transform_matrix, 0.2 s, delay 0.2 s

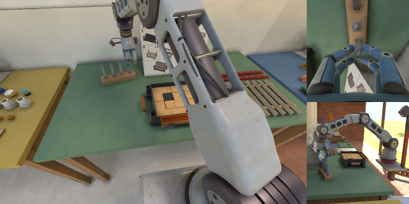R 983 225 102, 0 0 -100, 97 24 0, 15, tips 18 -14 146, 18 17 146, -18 16 146, -18 -17 146. Base. Camera 308 179 503, 65 -9 -76, -14 -99 0
matrix: -0.243 0.970 -0.003 0.983 0.970 0.243 -0.002 0.225 -0.001 -0.003 -1.000 0.102; gripper: 0.015; thumb: 0.018 -0.014 0.146; index: 0.018 0.017 0.146; middle: -0.018 0.016 0.146; ring: -0.018 -0.017 0.146
base: 0.000 0.000 0.000

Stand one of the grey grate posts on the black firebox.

gripper: 0.016; thumb: 0.018 -0.015 0.147; index: 0.018 0.017 0.147; middle: -0.018 0.010 0.147; ring: -0.018 -0.011 0.147
